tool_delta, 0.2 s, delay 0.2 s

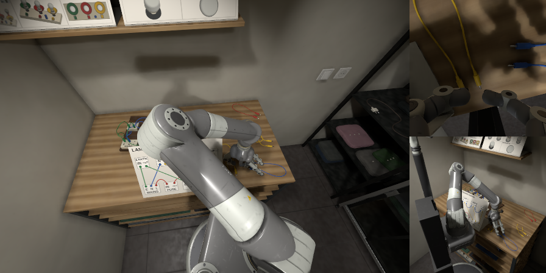R 179 806 375, 1 100 -7, 97 -2 -22, 17, tips 0 -23 157, 30 123 158, 0 17 158, -30 124 158. Base. Head 16 55. Camera 876, 0 82 57, 100 0 0

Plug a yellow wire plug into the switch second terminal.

R501497510501500501501t500501501i500501498m500503502r500501499 B500500500 E499500
